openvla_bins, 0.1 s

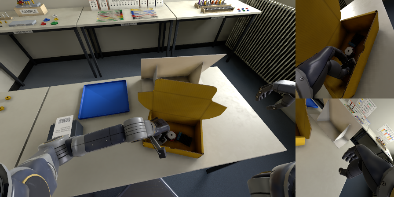R 477 16 507, -4 55 83, -42 -76 49, 32, tips 15 23 124, 21 70 125, 4 70 125, -12 71 122, -27 73 109. L 58 179 595, 0 62 79, -77 50 -39, 19, tips 16 -30 123, 24 -64 125, 6 -64 125, -10 -43 56, -22 -41 51. Base. Head 0 52. Camera 1460, 0 -62 -78

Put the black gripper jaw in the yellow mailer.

128 128 128 128 128 128 83 128 128 128 128 128 128 128 128 128 128 128 128 128 128 128 128 128 128 128 128 128 62 128 129 128 128 127 128 128 127 128 128 128 128 128 128 128 128 128 128 128 128
